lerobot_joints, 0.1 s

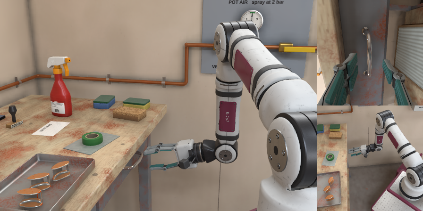R joints 112 66 -3 106 110 75 -81, 252 -587 63, 68 -69 -26, -18 19 -97, 49. Torso joints 394. Camera 729 300 571, -47 -83 -30, -87 49 -1
{"j1.pos": 112.3, "j2.pos": 66.3, "j3.pos": -3.4, "j4.pos": 105.8, "j5.pos": 109.7, "j6.pos": 75.0, "j7.pos": -80.8, "grip.pos": 41, "t1.pos": 394.4}

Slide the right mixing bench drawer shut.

{"j1.pos": 114.2, "j2.pos": 64.8, "j3.pos": -4.8, "j4.pos": 108.3, "j5.pos": 107.5, "j6.pos": 76.8, "j7.pos": -81.3, "grip.pos": 53, "t1.pos": 394.4}
